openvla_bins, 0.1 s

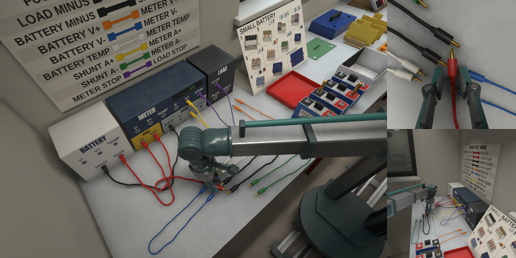R 74 188 703, 35 65 67, -33 76 -56, 25. Base. Camera 700, -6 -60 -80

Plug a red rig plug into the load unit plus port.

128 128 128 128 128 128 0 128 128 128
